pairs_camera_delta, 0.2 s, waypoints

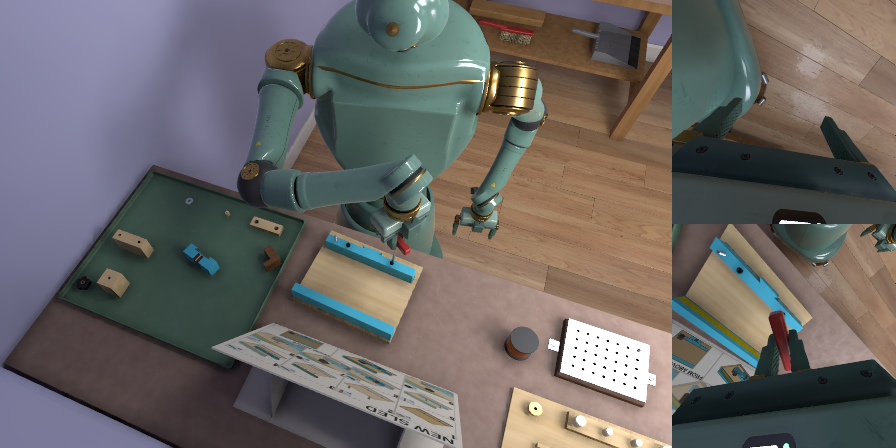R 126 34 1025, 3 53 85, 84 -48 27, 15. L 467 31 1681, 3 53 85, 99 13 -12, 110. Base. Camera 1871, -3 -53 -85

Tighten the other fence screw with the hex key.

R: position x=+0 y=+3 z=+4 rotation rx=-0.4 ry=-2.4 rz=-4.7 grip=-15 | L: position x=+0 y=+0 z=+0 | base forward=+0 left=+0 turn_left=+0.0
